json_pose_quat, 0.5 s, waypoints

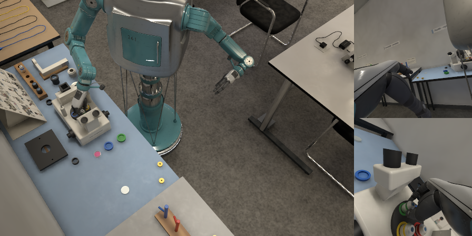R 400 -233 128, 0 0 -100, 95 -30 0, 9, tips 10 29 125, 19 62 126, 6 44 71. L 45 399 150, 46 -58 -67, -83 -1 -55, 96, tips 15 12 123, 21 -106 124, 4 -106 125. Base. Camera 1150 403 1471, -54 -10 -84, -27 96 6
{"right": {"position": [0.400, -0.233, 0.128], "rotation": [0.001, 0.807, 0.591, 0.000], "gripper": 0.009, "thumb": [0.010, 0.029, 0.125], "index": [0.019, 0.062, 0.126], "middle": [0.006, 0.044, 0.071]}, "left": {"position": [0.045, 0.399, 0.150], "rotation": [0.011, 0.586, -0.703, 0.403], "gripper": 0.096, "thumb": [0.015, 0.012, 0.123], "index": [0.021, -0.106, 0.124], "middle": [0.004, -0.106, 0.125]}, "base": [0.000, 0.000, 0.000]}

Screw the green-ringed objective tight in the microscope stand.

{"right": {"position": [0.400, -0.232, 0.128], "gripper": 0.015, "thumb": [0.014, 0.025, 0.124], "index": [0.015, 0.067, 0.125], "middle": [0.006, 0.044, 0.070]}}
